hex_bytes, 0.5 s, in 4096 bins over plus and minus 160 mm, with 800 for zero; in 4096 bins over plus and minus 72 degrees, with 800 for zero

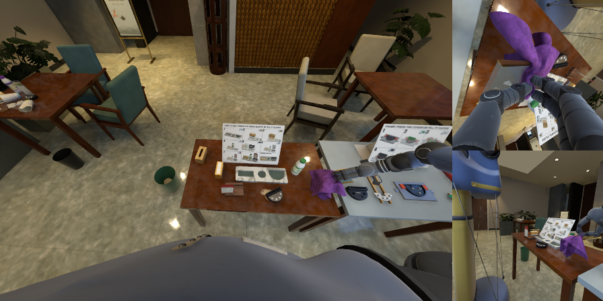R 636 783 403, -56 81 17, -79 -46 -41, 0, tips 0 -3 175, 15 14 178, -15 17 177. Base. Camera 1742, -1 80 60, 100 1 0

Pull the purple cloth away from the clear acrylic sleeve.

86F7A4915800800800FFF800800800800800800800800800800800800
